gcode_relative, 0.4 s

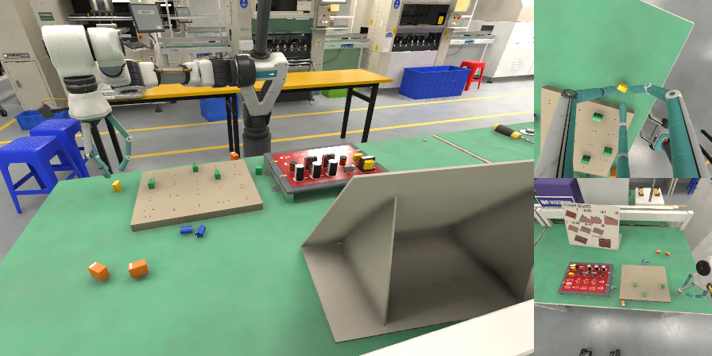R 659 -580 46, 0 0 -100, -97 24 0, 31, tips 0 -22 199, 19 11 199, -19 11 199. Base. Camera 1366 -376 398, -81 26 -53, 30 95 0

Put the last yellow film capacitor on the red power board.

G91 G1 X12.4 Y-2.9 Z-19.8 A-0.1 B0.5 C0.5 S31.4
